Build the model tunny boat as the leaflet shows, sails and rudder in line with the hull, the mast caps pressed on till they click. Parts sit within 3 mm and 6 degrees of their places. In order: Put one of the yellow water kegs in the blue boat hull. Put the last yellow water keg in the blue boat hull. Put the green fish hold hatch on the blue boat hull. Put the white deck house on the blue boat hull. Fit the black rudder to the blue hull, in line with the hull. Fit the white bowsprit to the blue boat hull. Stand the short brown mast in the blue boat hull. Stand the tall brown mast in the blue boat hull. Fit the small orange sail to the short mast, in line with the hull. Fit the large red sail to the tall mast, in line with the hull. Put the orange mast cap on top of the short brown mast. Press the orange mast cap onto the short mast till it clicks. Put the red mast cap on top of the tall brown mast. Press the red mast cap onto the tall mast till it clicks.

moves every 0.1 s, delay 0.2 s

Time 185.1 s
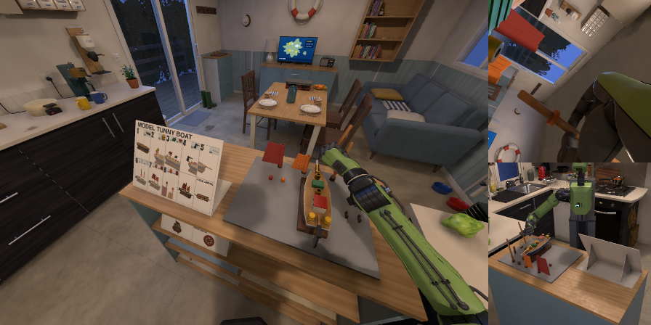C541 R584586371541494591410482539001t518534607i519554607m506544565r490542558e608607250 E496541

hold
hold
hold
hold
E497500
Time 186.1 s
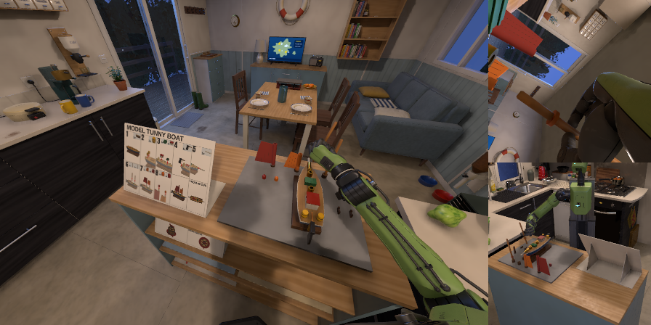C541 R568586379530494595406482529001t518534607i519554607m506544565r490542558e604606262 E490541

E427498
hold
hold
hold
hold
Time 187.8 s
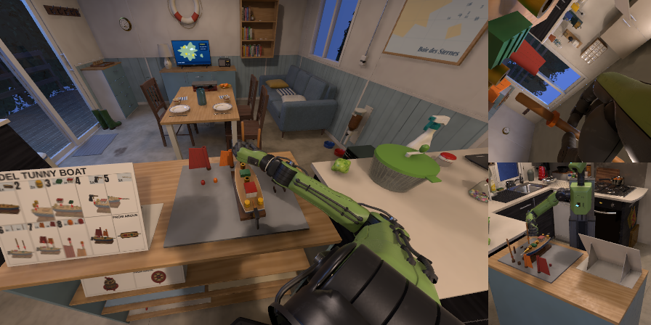C540 R499590386478487597403498477001t517534607i519554607m506544565r490542558e587602300 E466540

hold
hold
hold
R500501500500498501500
R500503499500493504500
R501505498499492504500
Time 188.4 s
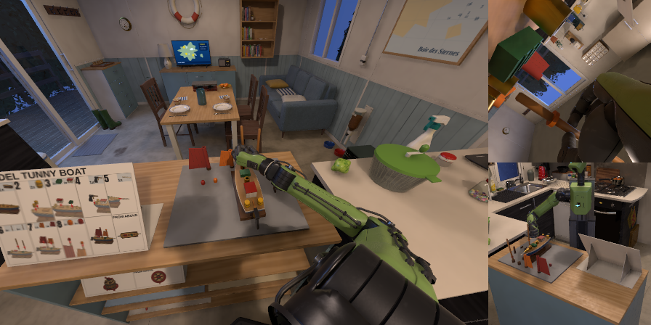C540 R499592385478486597403499477001t517534607i519554607m506544565r490542558e587605298 E466540

R501505499
R500504500500500501500
R499504500
R499504500
R500505500500501500500t502504498i500497499
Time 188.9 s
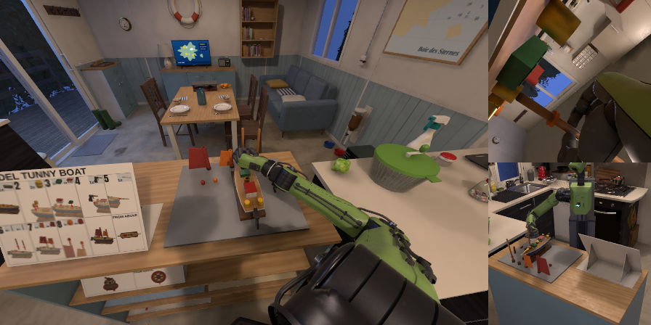C540 R499595385472486595405495470001t517534607i519554607m506544565r490542558e587605297 E466540

R500506501
R500506501500501500500
R500505500500501500500
R499505499500502500500
R499506500
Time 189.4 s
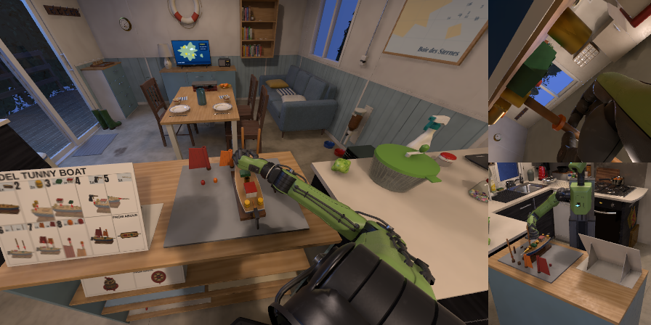C540 R499597385473485595404494472001t518534607i519555608m506544565r490542558e586607296 E466540

R500506500
R501505501500501500500
R500505501
R500504500
R500500500
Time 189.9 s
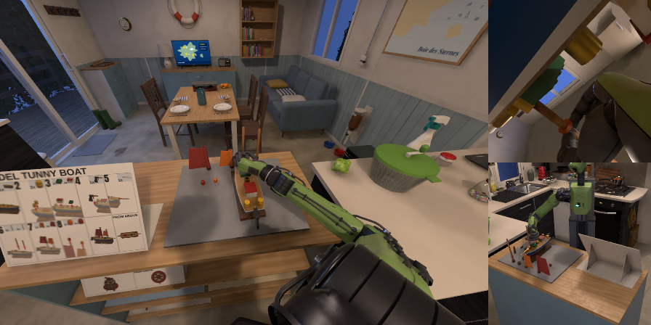C540 R499599385475485596404494474001t518534607i519555608m506544565r490542558e584609295 E466540

hold
hold
hold
hold
hold
hold
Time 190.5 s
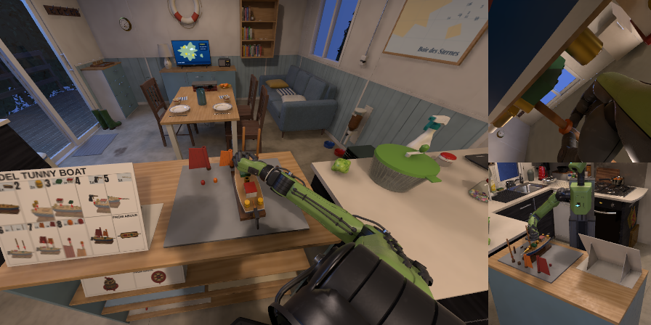C540 R499599385475486596404494474001t518534607i519555608m506544565r490542558e584610295 E466540

R499501500500502499500
R499503499501504497500
R499504500501504497500
R500506501
R500500501500500500500
hold
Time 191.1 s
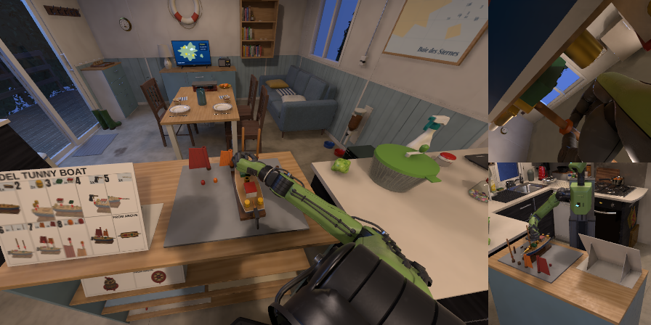C540 R499600385478485596403498478001t517534607i519555608m506544565r490542558e583611294 E466540

hold
hold
hold
hold
R500500501
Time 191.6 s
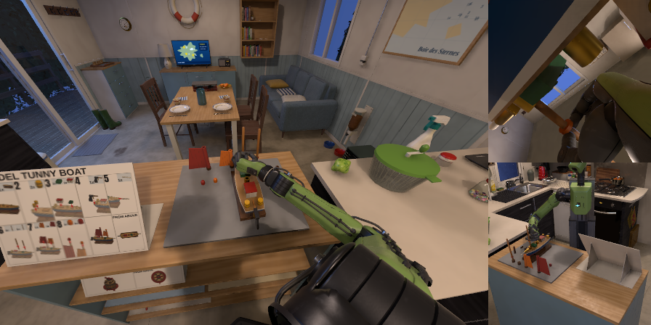C540 R499599385478485596403498477001t518534607i519555608m506544565r490542558e584610294 E466540

R500498500
R500495500500499500500
R499493500t501502499
R500493500500499500500t500501499i501497498m500500501r500500501
R500494499m500500502r500500502
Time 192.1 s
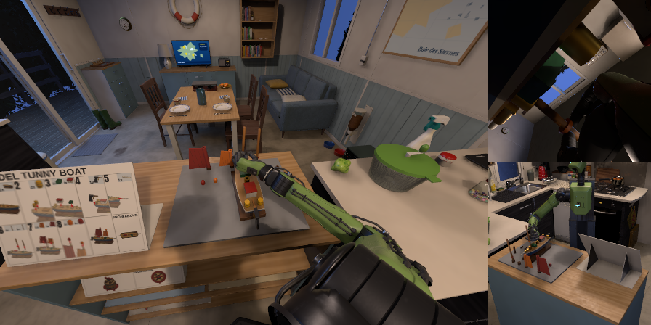C540 R499599385478486596403498477001t518534606i519555608m506544565r490542558e584610295 E466540

R500494500500499500500m500500503
R500494500
R500493500500499500500
R499494500499501500500
R499497500497506499500
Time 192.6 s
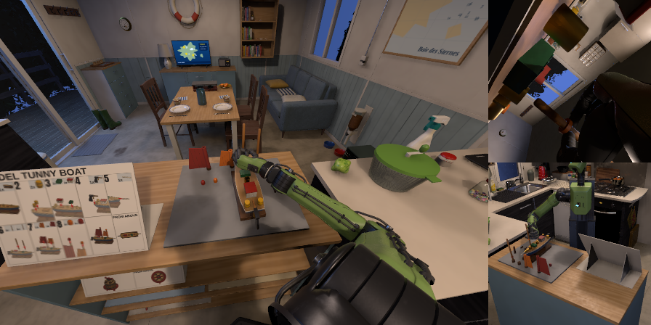C540 R499596385476486596403498476001t518534606i519555608m506544567r490542559e586607296 E466540

R498499500495511499500
R499499500494512499500
R499501500494510500500
R500502500
R500504500
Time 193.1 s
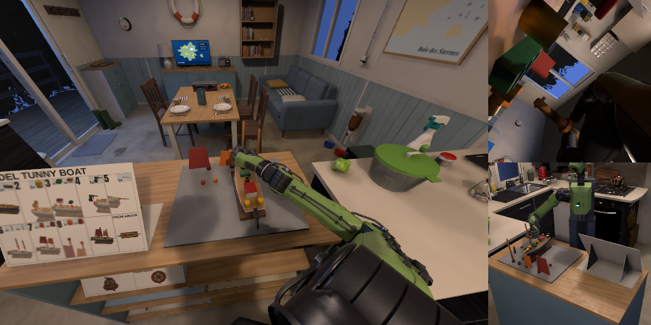C540 R499594385488492599401498487001t518534606i519555608m506544568r490542560e583609296 E466540

R500505500
R500505499
R500505499
R500505500
R500505500500499500500
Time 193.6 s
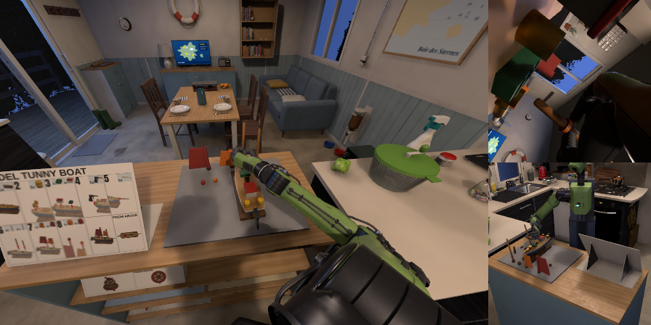C540 R499596385492495600400497492001t518534606i519555608m506544568r490542560e581612295 E466540

R500505500
R500505500
R500505500
R499505500
R499505500
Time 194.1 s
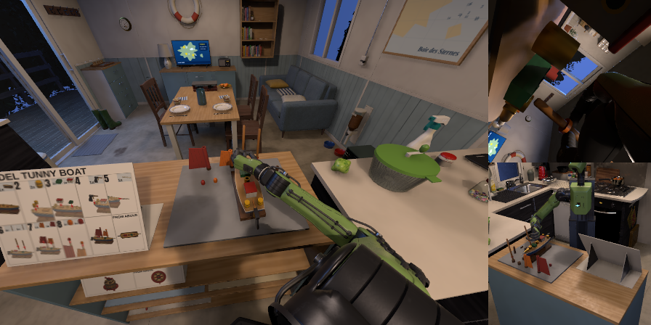C540 R499599385491495599400497491001t518534606i519555608m506544568r490542560e581613294 E466540

R500500500
hold
hold
hold
hold
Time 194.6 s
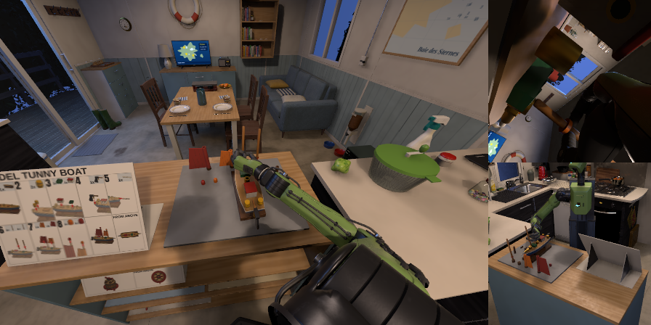C540 R499599385491495599400497491001t518534606i519555608m506544568r490542560e580614294 E466540

hold
R500500501
R500496501501498500500
R501492501502495501500
R502492502504491502500
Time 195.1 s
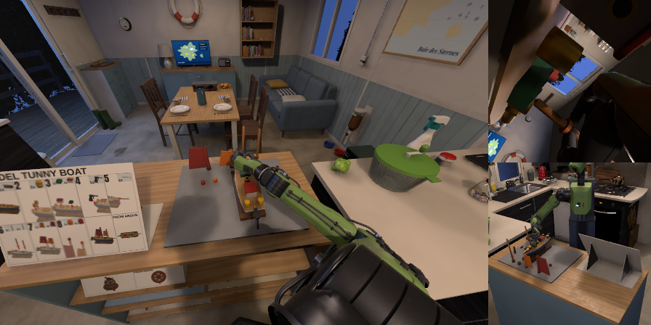C540 R499599385491495599400497491001t518534606i519555608m506544568r490542560e580613294 E466540

R504495502505487502500
R506498500505484502500
R509499499505483502500
R513498500505483501500
R516496501504484500500
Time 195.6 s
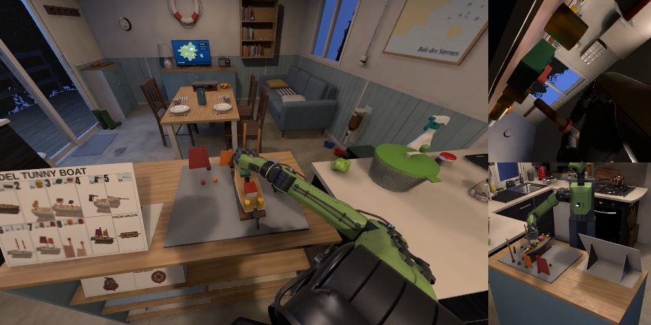C540 R500597386474488596404496473001t518534606i519555608m506544568r490542560e587605297 E466540

R516495502503487499500
R513496502503491499500
R508498501
hold
R499500500500500500500
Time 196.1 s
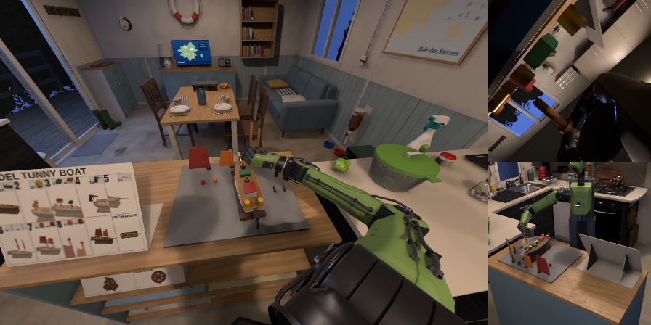C540 R506595386451482585414498450001t518534606i519555608m506544568r490542560e593593300 E466540

R499500500
hold
B500500501
B500500511
B500500527
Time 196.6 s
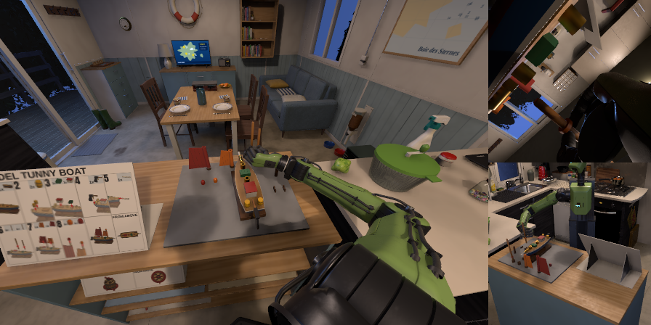C540 R507595387450482584414499449001t518534606i519555608m506544568r490542560e594593301 E466540

R499500499 B500500541
B500500542
B500500530
hold
R502499499500500500500
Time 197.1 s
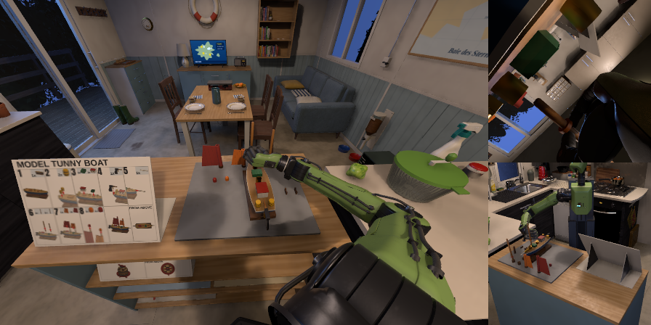C540 R507595386449482584414499448001t518534606i519555608m506544568r490542560e594593300 E466540

hold
hold
hold
hold
hold
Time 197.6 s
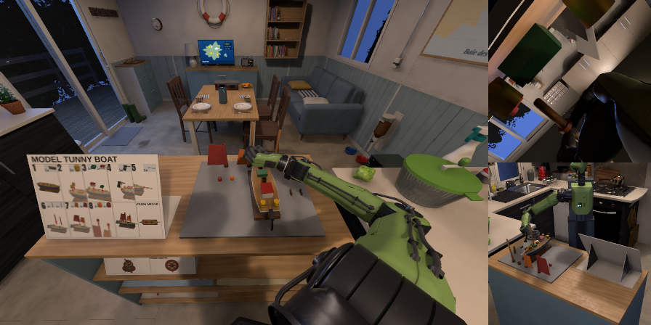C540 R507595386449482584414499448001t518534606i519555608m506544568r490542560e594593301 E466540

R505501499501497500500
R510503499502495500500
R515503499502493499500
R517502498502492499500
R518502497502492500500
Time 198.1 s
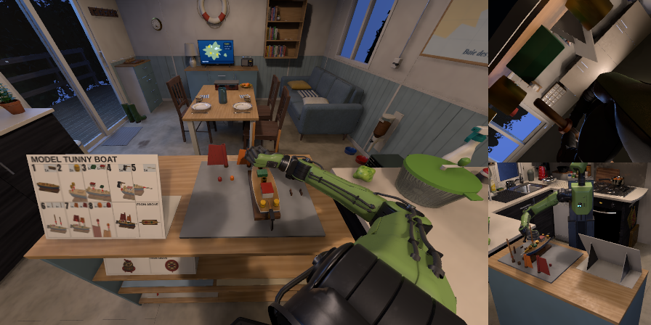C540 R509595386446481582416500445001t518534606i519555608m506544568r490542560e594592301 E466540

R517502496502493500500
R512504496501495500500
R507505497
R502504499
hold
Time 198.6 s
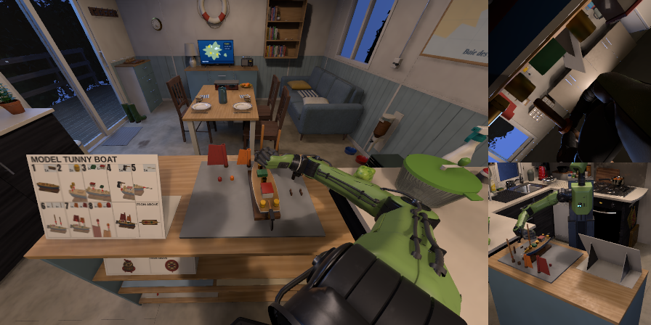C540 R517597385436479574424502435001t518534606i519555608m506544568r490542560e596588302 E466540

hold
R500500500
hold
R499502500501501500500
R498503499501501499500
R498504499500502499500
R499504500
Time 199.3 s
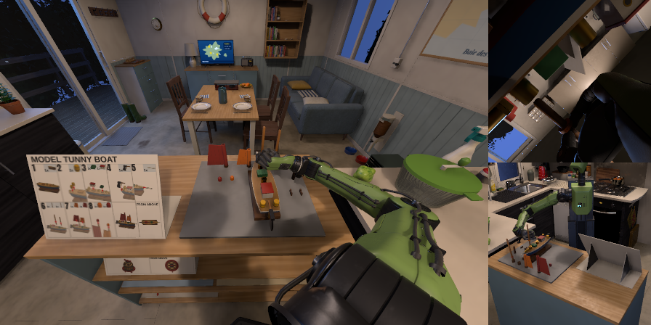C540 R518598384436479574424502435001t518534606i519555608m506544568r490542560e596589301 E466540

R499505500
R500505500500501500500
R500506500500502500500
R500505499500503500500
R499506499
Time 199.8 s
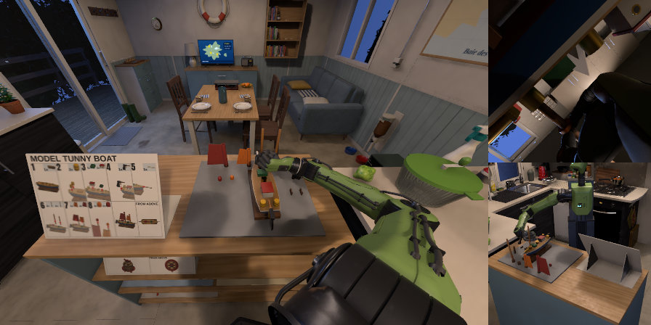C540 R517599384438479575422503437001t518534606i519555608m506544568r490542560e596589301 E466540

R500506500500502500500
R500506501
R500504501500502500500
R499504500499501500500
R499502500498501499500
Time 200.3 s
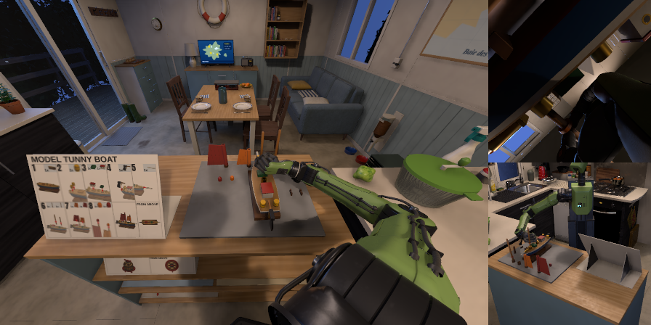C540 R517603384441479578420503440001t518534606i519555608m506544568r490542560e595592299 E466540

hold
hold
Rt499501500i500498499
Rt500501500i500499500
Rt500499500i500501500
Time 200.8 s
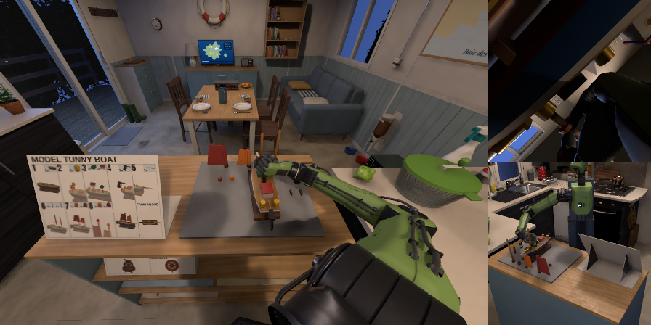C540 R517605385442481579419502441001t518534606i519555608m506544568r490542560e595592299 E466540

Rt500498500i500502500
Rt501496500i500503500
Rt501495500i500504500
Rt500491501i499511499m500499503r500499503
Rt499495500m500499505r500499505
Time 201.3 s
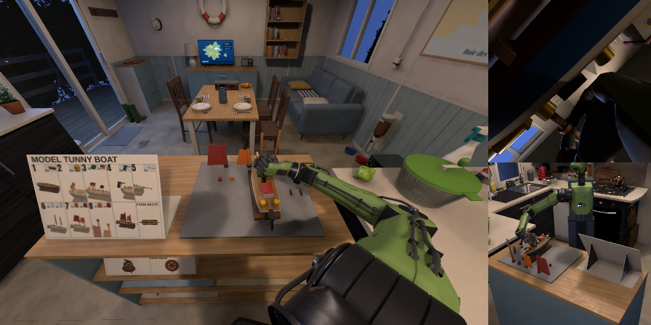C540 R517605385442481579419502441005t518532607i519557608m506544568r490542560e595592299 E466540

Rt499498500i499506500r500499505
Rt499501499m500500503
Ri499500500m500500502
R502497498500497501500r500500501
R504494495500494501500
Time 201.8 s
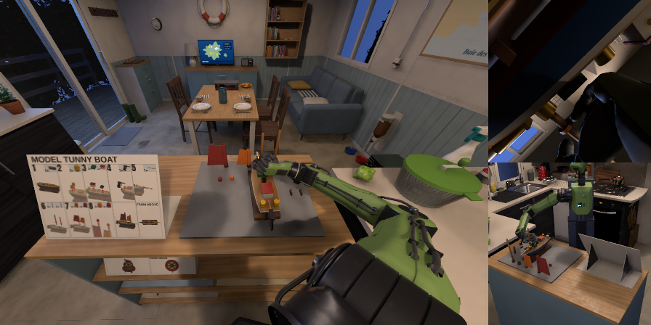C540 R517605385442481579419502441016t517525607i518568608m506543573r490541565e595592299 E466540

R506491493501491501500
R507489491501490500500
R508488491500489500500
R509487490500490500500
R510487489500490500500
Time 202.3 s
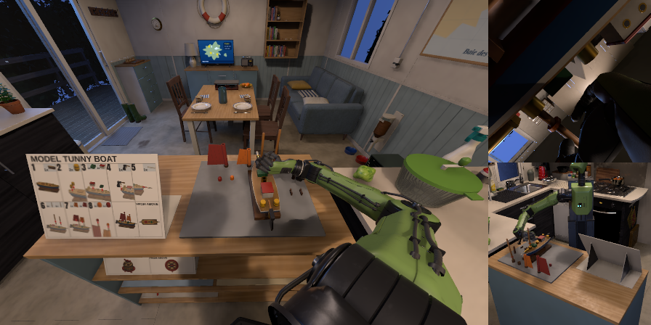C540 R519601382434480572426502433015t517525606i517568607m506543574r490541566e596588300 E466540

R510487489500489500500
R509490491500491500500
R507493493500493500500
R504496496500496500500
hold
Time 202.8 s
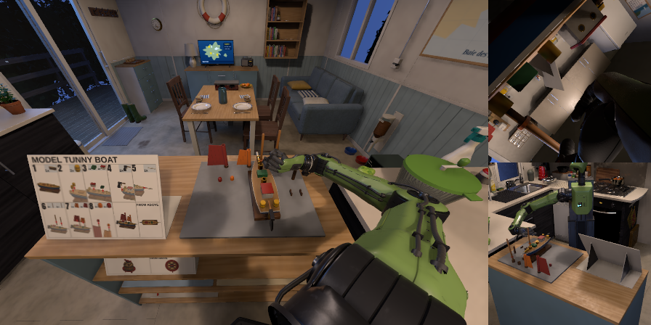C540 R524596377422480559440502420015t517526606i517568607m506543574r490541566e598582303 E466540

hold
hold
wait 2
R496496497498498501500t499492501i499509500
R492491495494495502500t498487507i498517510
R488485491490492504500t497485510i498514510
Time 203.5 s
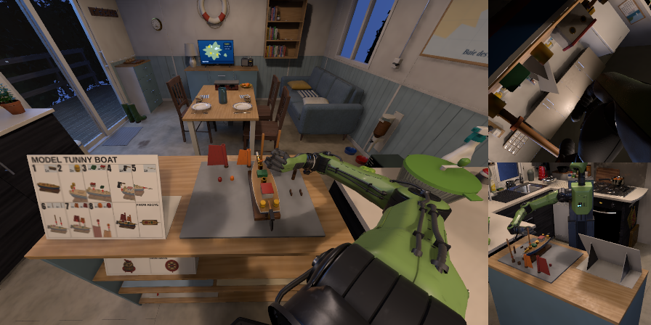C540 R525595375420480556442502418016t517525606i517568607m506543574r490541566e598581303 E466540

R485480489487490505500
R484476487486489504500i500503502
R484474486486488504500t500498502
R485473485486488503500t501499501
R486473484486487503500
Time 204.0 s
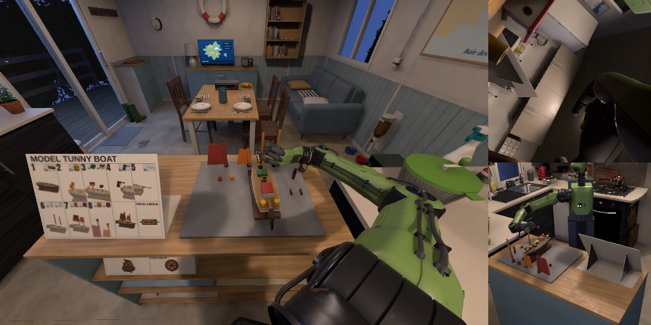C540 R518585370412485546457481412041t514509616i515585618m506543574r490541566e596582305 E466540

R488472482487486502500
R488471481488485501500
R489470481488486499500
R490471482489487499500
R494477485492489499500
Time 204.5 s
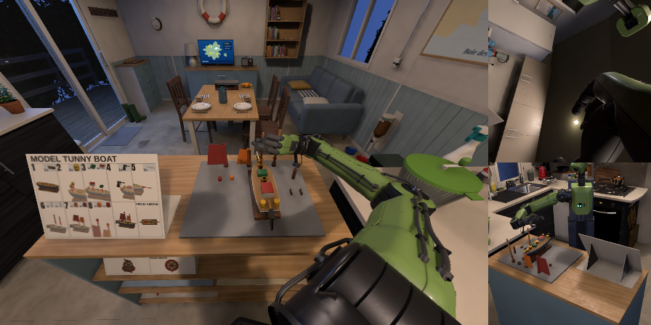C540 R510570361404491526480458411042t515508617i515586618m506543574r490541566e594582307 E466540

R497485490494492499500
R498492495
R499497498
hold
hold
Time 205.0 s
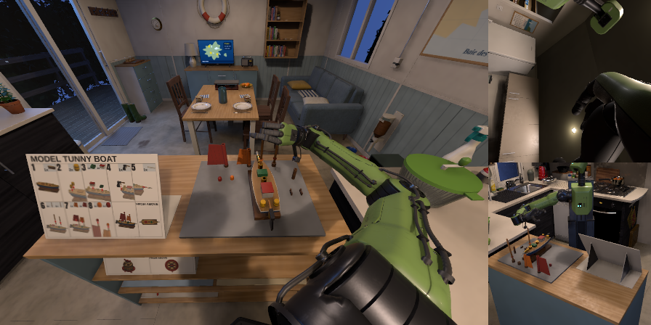C540 R508562355401496513491449415042t515508617i515586618m506543574r490541566e592581310 E466540

hold
Rt500498502i499503503
Rt501492505i499509506
Rt499486506i500515506
Rt497485503
Rt500489501i501509500
Rt502494500
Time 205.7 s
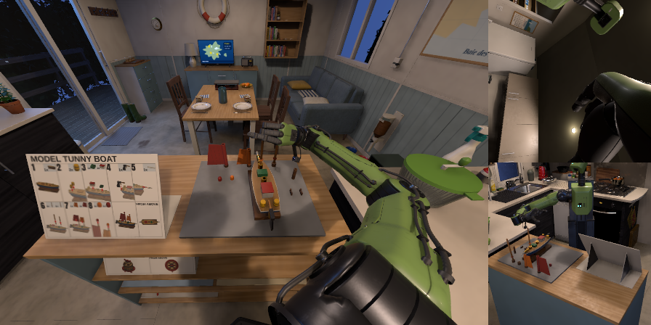C540 R508562355401496513491449415060t515497623i514600625m506543574r490541566e592581310 E466540

Rt502497499
Rt500499500
hold
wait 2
R500496500e500495500
R500489500e500489500
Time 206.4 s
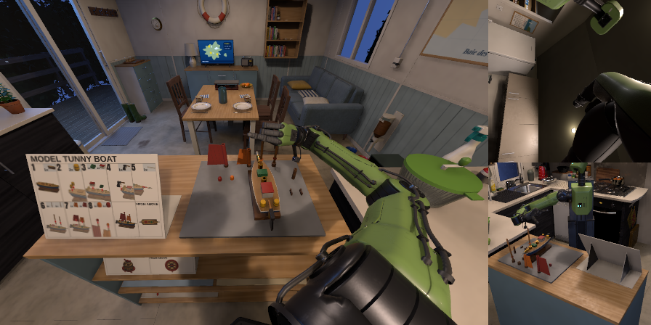C540 R508562355401496513491449415072t515488623i515605624m506543574r490541566e592581310 E466540

R500482499e500482500
R499476499e500478500
R499472499e499476501
R500473499e500477501
R500475500e500477501
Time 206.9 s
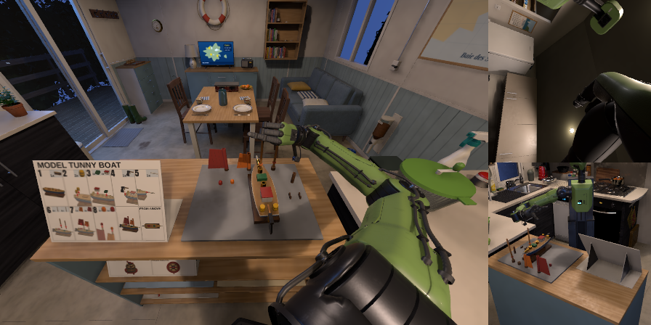C540 R508561355401496513491449415072t515488623i515605624m506543574r490541566e592583310 E466540

R500478500e500478500
R500478500e500478500
R500478499e500478500
R500476499e500478500
R500476499e500478500
